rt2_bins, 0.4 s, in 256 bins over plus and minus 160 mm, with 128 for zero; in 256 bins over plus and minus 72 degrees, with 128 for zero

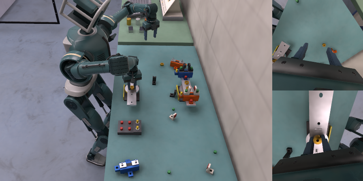R 311 -49 86, 0 0 -100, -85 -52 0, 25. L 342 339 229, 1 0 -100, 74 68 0, 64. Base. Camera 581 -1073 1110, -16 69 -70, 97 24 2

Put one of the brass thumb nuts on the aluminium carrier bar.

0 128 128 128 128 128 128 171 128 128 128 128 128 128 106 128 128 128
